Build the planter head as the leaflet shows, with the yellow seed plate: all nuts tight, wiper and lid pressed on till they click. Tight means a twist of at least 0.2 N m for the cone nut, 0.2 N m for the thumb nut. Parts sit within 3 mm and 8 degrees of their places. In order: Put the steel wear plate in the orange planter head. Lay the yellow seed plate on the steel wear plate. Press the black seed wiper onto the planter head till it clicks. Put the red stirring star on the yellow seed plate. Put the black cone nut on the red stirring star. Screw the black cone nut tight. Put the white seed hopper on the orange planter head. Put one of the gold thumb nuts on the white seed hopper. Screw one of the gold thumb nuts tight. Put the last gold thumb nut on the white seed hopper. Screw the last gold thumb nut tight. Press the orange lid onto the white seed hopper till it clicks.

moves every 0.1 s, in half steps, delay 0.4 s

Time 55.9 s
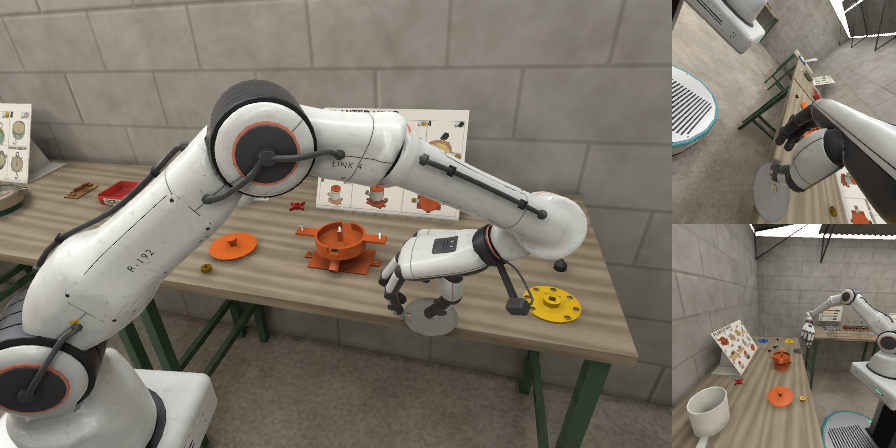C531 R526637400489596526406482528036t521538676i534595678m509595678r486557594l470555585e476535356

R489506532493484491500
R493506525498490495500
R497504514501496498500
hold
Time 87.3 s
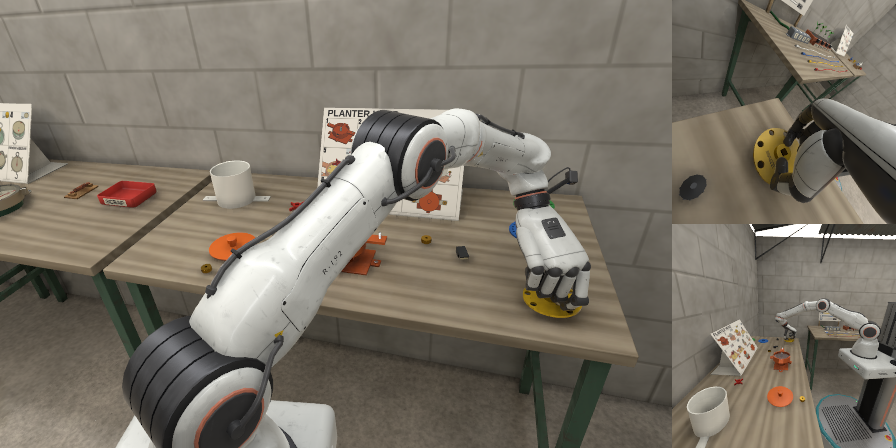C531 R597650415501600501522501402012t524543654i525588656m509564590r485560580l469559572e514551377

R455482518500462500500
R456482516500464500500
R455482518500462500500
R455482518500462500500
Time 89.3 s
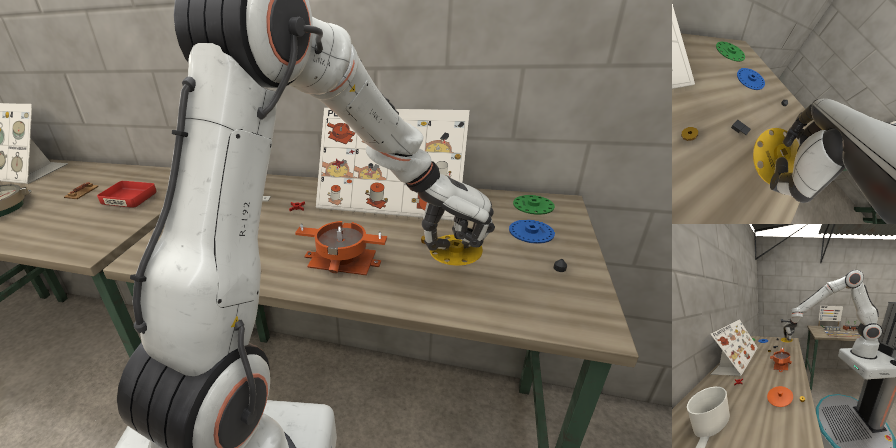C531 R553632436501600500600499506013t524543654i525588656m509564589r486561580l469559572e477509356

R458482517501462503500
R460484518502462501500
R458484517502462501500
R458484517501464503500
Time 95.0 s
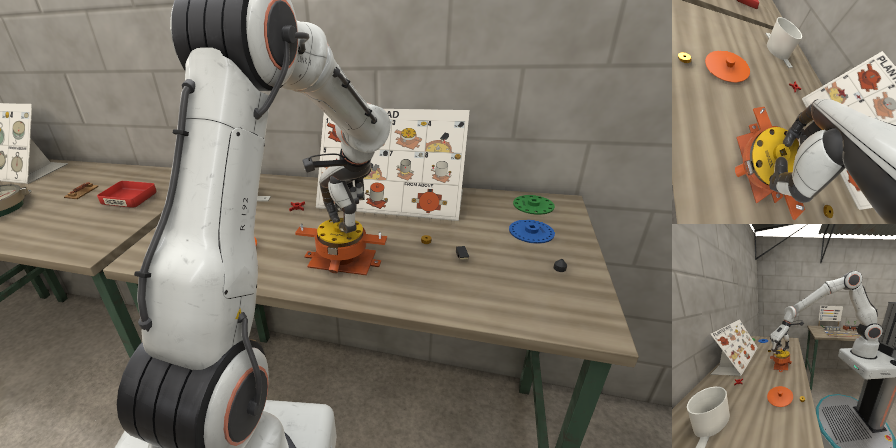C531 R493633466504599487464514592013t525543655i525588656m509564589r486561580l469559572e474512363

R501510498
R501510498
R499508497
R499508497
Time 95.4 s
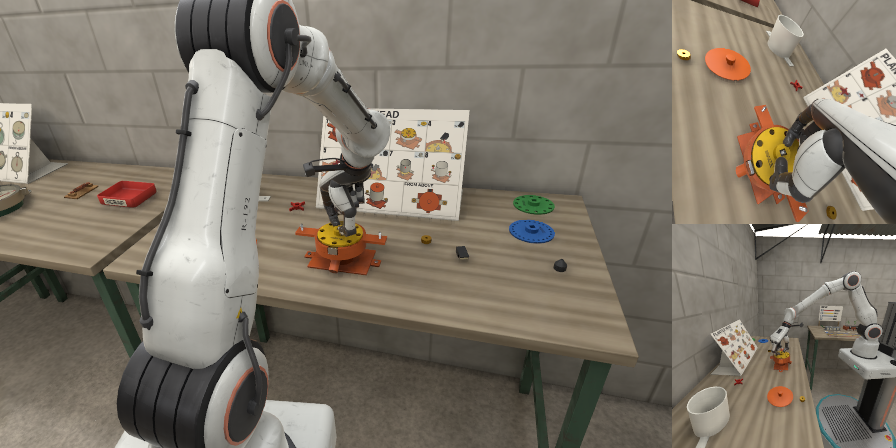C531 R493635466504599487464514592013t525543655i525588656m509564589r486561580l469559572e474513364

R499508497
R501506498
R501504498
R501504498
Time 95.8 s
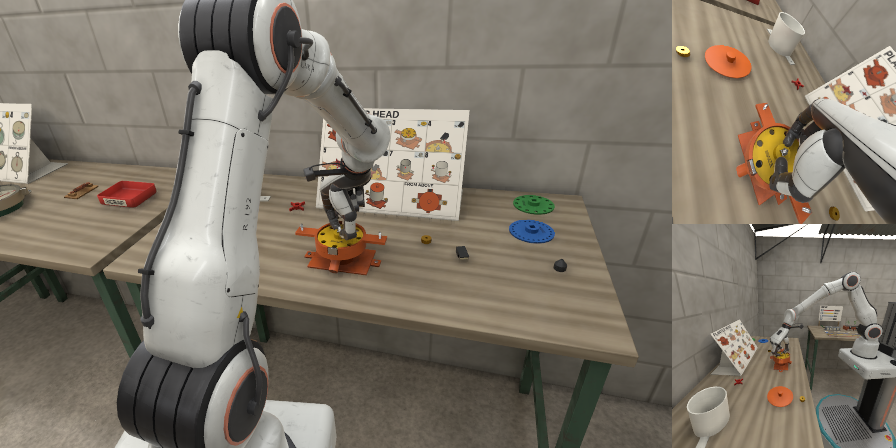C531 R493638466504599487464513592013t525543655i525588656m509564589r486561580l469559572e474513365

R501506498
hold
R501498498500500500500
hold
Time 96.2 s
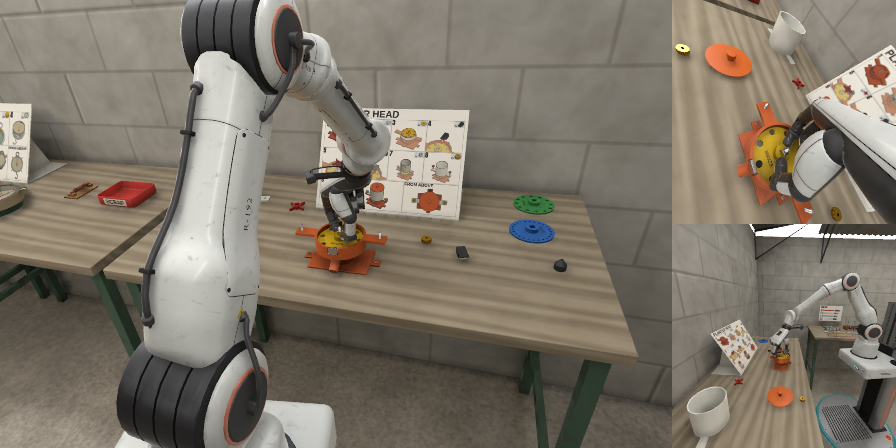C531 R493639466504599488464513592013t525542655i525588656m509564589r486561580l469559572e475514366

hold
hold
hold
hold
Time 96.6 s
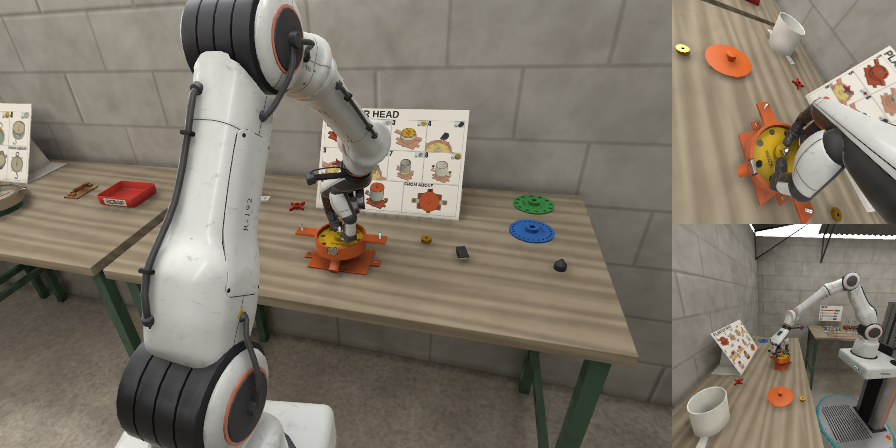C531 R493639466504599488464512592013t525542655i525588656m509564589r486561580l469559572e475514365

R501500498498500499500t501515493i502487494
Rt501506498i501495498
Rt500499500i500501500
hold
Rt500498500i500502500
Rt500497500i500503500
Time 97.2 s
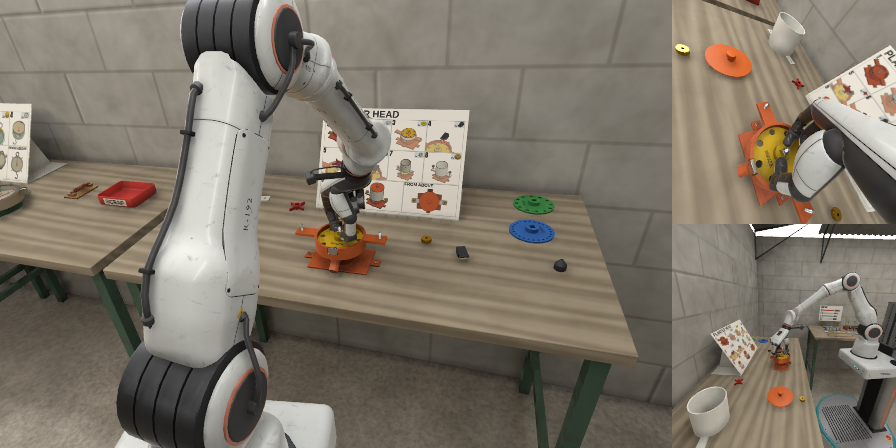C531 R493639466504599488464513592013t525542655i525588656m509564589r486561580l469559572e475514365

Rt499494501i499508500m500499502r500499501l500499501
Rt499495500i499510500m500499507r500496504l501498505
Rt499498500i498511501m500497511r500496506l500498504
Ri498511502m500498511r500498508l501498507
Ri498511503m500499508r500500506
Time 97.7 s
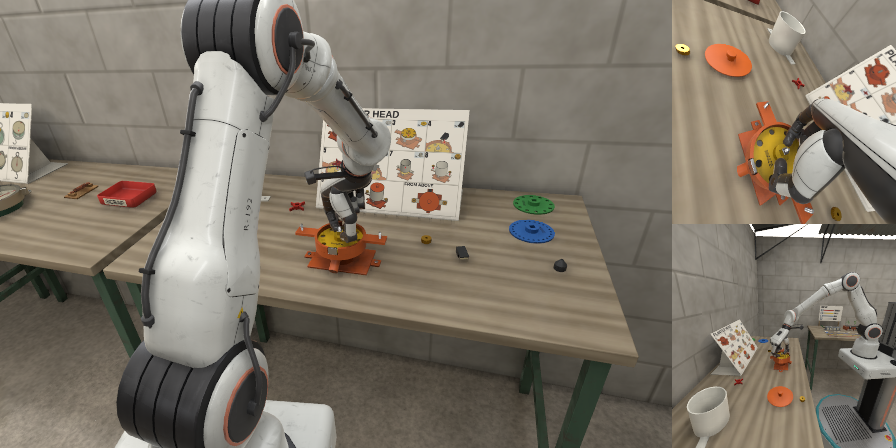C531 R493639466504599488464513592016t525540655i525589656m509564589r486561580l469559572e475514365

Ri498512503m500500503r500499504l500500504
Rm500501502r500500503l500500502
R498500506i498512503r500500503l501500502
Ri498513503l501500502
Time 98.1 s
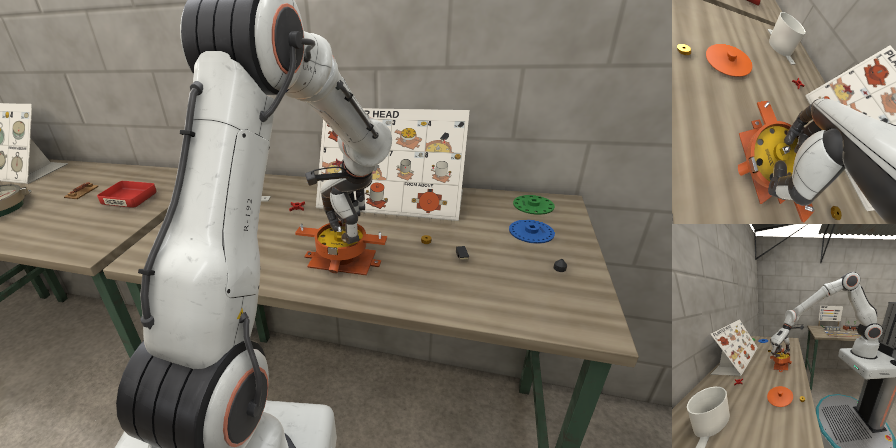C531 R493639465504599488463513592019t524536655i525592655m509561600r486557587l469557578e475514365

Rm500500501r500500502l501500502
Ri498514503l500499502
R496500505
Ri497514503
Ri497514503
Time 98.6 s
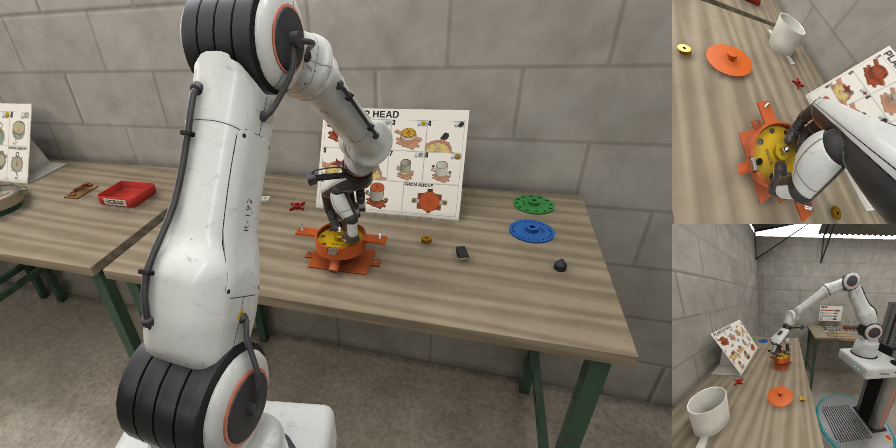C531 R494639465504599488463512592020t524536655i524594655m509562605r486557593l470556583e475514365

Rl501500500
hold
Ri499505502
R498504499i499504502
R498484499i499502502
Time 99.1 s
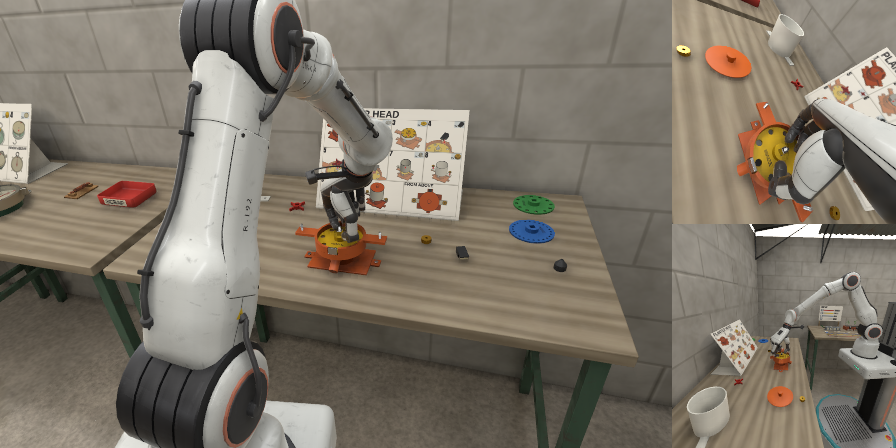C531 R493638466504599489463511592024t524536655i523602657m509562605r486557594l469555585e475513365

R502462501496504499500i500501501
R519458500498516499500i501494498
R537472496500528500500t500501500i501493498
R549488494502536501500
R549494494503538499500i500496500
